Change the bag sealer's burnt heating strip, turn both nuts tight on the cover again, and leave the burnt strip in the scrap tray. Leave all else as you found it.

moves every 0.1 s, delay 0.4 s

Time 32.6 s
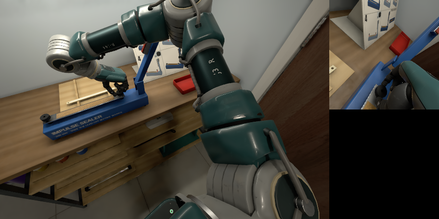C550 R457595351500600500576500565012t515528624i515566625m507543574r490540565l479539559e519525334

R500499498501442501500m500500497r500500497l500500498
R500499498501443501500t500513496i502486496m500500497l500501498
R500499499500445501500i502485496m500500497r500501497l500501498
R499499499500450501500e537517496
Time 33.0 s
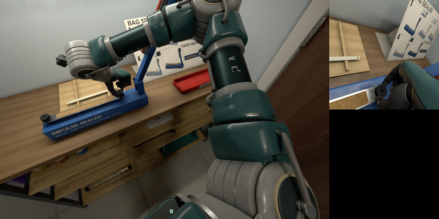C550 R457595352500600499508501600010t516529624i515566624m507543570r490540561l479539555e538526336

R499499499500455501500m500500497l500501498
R499499500500466501500r500501499
R499499500500483501500
Rm500501499r499501499l500501499
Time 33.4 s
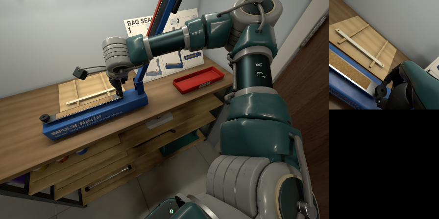C550 R457595352501600500433500575010t515530624i515566625m507544566r490540558l479540553e557533335

hold
hold
R500499498500502500500t501507498i501493498
R500499498500507500500t500501500i500500501m500499500r501500500
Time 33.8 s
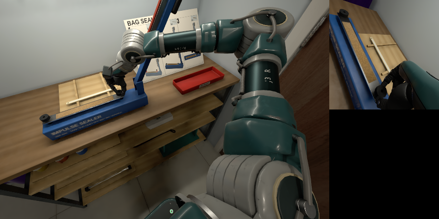C550 R457595352500600500410500543010t515529624i516565625m507544563r490541557l478541551e561536335

R500500498500521500500t500499500i500501500e494505503
R501500497500536500500t500498500i500501500e487508506
R501500498500546499500t500498500i500502499
R500500498500552499500t500497500i500502500
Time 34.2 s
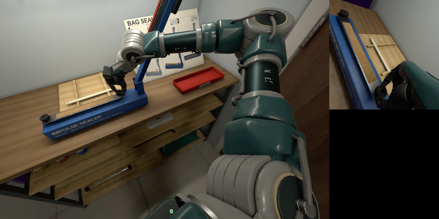C550 R457595352500600500412500547012t514528624i516566625m507544563r490542556l478542551e561536335

R500500498500555500500
R500499498500556500500i500501500e447482501
R499499499500556499500i500499500m500500503r499499502l500499501
R499498499500557498500m500500506r499499504l500499503
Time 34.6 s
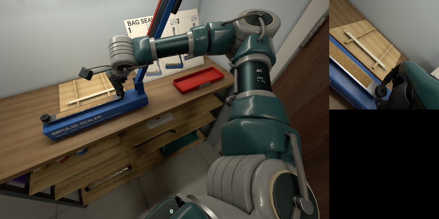C550 R457595352500600499455500590015t514526624i516569625m507544563r491542556l478542551e551536338

R499500498500557498500t501504501i500495500m499500511r500499510l501498509e448489493
R499500498500556499500t501503501l501498508e451480486
R499498499500544499500t501504500i500496500r500500505
Rt500502499i500497499l500500501
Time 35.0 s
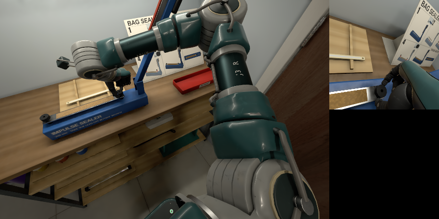C550 R457595352499600500535500594016t514525624i516569625m507543566r490541558l478541552e530531338

R501499498500493500500t501507498i501491497m500500498r500500498l500500498
R501499498500467500500t501513496i501485495m500500497r500500497e522493502
R501499498500450500500t501512497i501487497m500500497r500500497l501500497
R501499498500444500500t500513496i502487496m500500497r500500497
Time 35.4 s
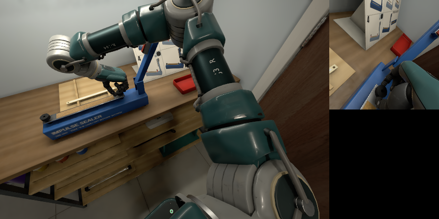C550 R457595351500600500580500560012t515528624i516567626m506543574r490540566l479539559e516526334

R501499499500442500500t499513496i503486496m500500497r500500497l501501497
R500499499500442501500m500500497r500500497
R500499499500442501500t498512497i502485496m500500497r500500497l500500498
R500499498500442501500t498512497m500500497r500500497l500500498
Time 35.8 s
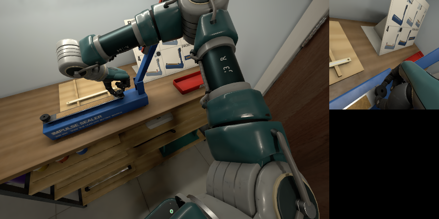C550 R457595352500600500523500597010t517530624i515566625m506544570r490540562l479539556e529524335

R500499498501445501500
R500499499501451501500i502484495m500500497r500501498l500501498
R499499499500457501500t499509497i502486496e522513497
R499499500500473501500t500504499i501494499m500500499r499500500l501500500
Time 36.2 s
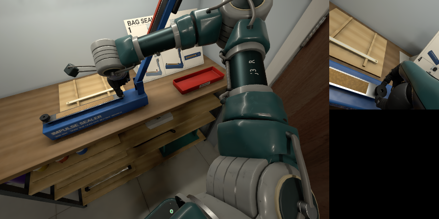C550 R457595352501600499452501588010t517530624i516566625m506544567r491540559l479540553e551530336

R500499499500492501500t501500500i500501500m500500502r500499501l500499501
R500499498500515501500t501500500i500502500
R500499498500533500500t500499500i500502500
R500500498500544500500t500498500i500502500
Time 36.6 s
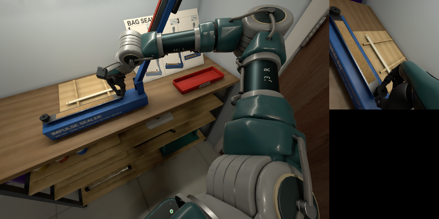C550 R457595352500600500412500547010t516529624i516566625m506544564r490541557l479540552e560535335

R500500498500551500500t500496500i500503500
R500500498500555499500t500497500
R499499499500556499500t500497500i500501500m500500503r500500502l500500502
R499499499500556499500m500500505l501499503e445489500
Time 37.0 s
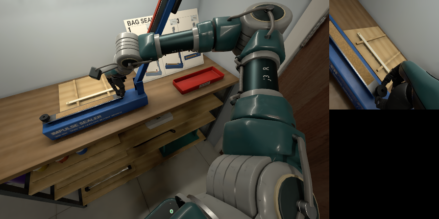C550 R457595352500600500436500577014t516528624i515570626m506544566r491540558l478540553e556533336

R499499499500557499500t499498501m500500506r499501505l500500504
R499499498500557499500t499500501i499498500m500500505r499502505l500500505
R499500498500556499500t499500500m500500502r500501504e452495492
R500500498500548499500t500505500i500495500m500500502r500500503
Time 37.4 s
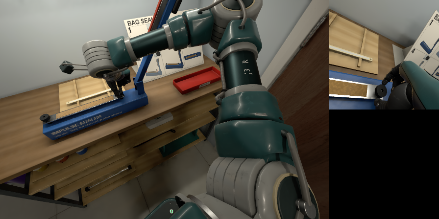C550 R457595352499600500510501599018t516524624i515572626m506543569r491540560l479539554e536527337

R499498498500526499500t500506500i500493500e479497494
Rt500505499i501494499m500501500r500499500
Rt500509497i501490497m500500498r500500498l501500498
Rt501513496i502487496m500500497r500500497
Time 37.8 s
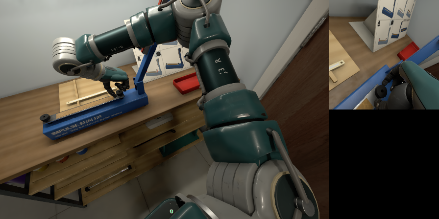C550 R457595352499600501577500563017t515524625i515569626m506543573r490541565l478539559e518526334

Rt501515496i502486496m500500497r500500497l501500497
Ri502486496m500500497r500500497
R500499499500492500500t501515496i502485496m500500497r500500497l501500498
R501499499500471500500m500500497r500500497l500500498
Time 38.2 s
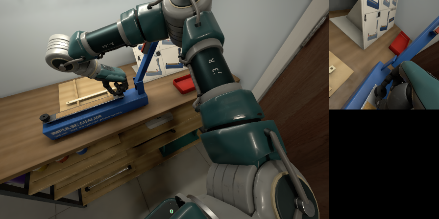C550 R457595351500600500581500558011t516529624i515565625m506543572r490540564l479539558e516525333

R501499499500453500500m500500497r500500497l500500498
R501499499500445500500
R501499499500443500500m500500497r500501497l500501498e550500504
R501499498500442501500
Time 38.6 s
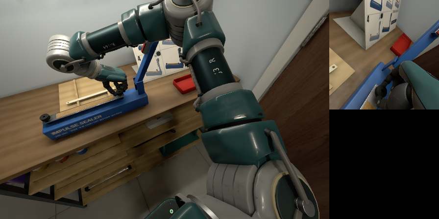C550 R457595351500600500570500572010t515529624i515565625m507544568r490540561l479539555e519524334

R500500498500442501500
R500500498500443501500t500513496m500501498r500501499l500501499
R500499499500445501500e547518496
R499499499500451501500t499512497i502486496r499501499l500501499
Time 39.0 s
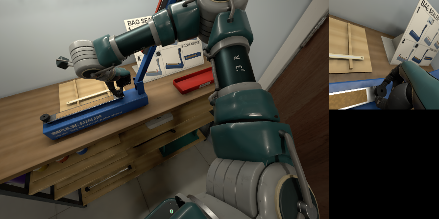C550 R457595352501600500495500600010t516529624i515566626m507544565r490541557l479540552e539525336

R499499499500457501500
R499499499500470501500t500506498i501493498r500501500
R500499499500488501500t501500500i500501500r501500500
R500500498500509501500t501500500
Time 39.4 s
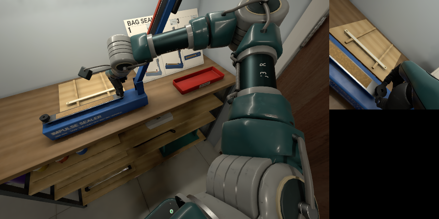C550 R457595352501600500426501567010t516530624i515566626m507545563r490542556l478541551e557531335

R500500498500527500500t501499500i500502500e493509505
R500500498500539500500t501498500i500502500e484512508
R500500499500548500500t501497500i500502500
R500499498500553500500t500496500i500504500m500499504r499500503l500499501
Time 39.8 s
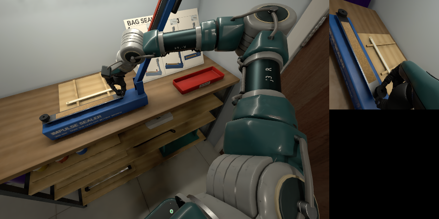C550 R457595352500600500414500551013t515528624i515567626m507545563r491542556l478542551e560534335

R499499498500556499500t499496500i500502500m500498507r499499503l501498505
R500499499500556499500t499499500i500499500m500498507r500499507l500499504
R499499499500556499500m500500506l500499503e446492500
R500500498500557499500t499502500i500496500m500501505r500499506l500499505e446486494
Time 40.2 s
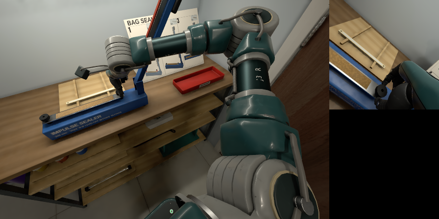C550 R457595352499600500472500596018t516524624i515571626m507544565r490542558l478541552e549535338

R499500498500557498500t500505500i500493500e447479488
R499498499500554499500
R499497499500535499500t500504500i500498499
R500499498500510499500t500502499i501494498r500500499l501500500
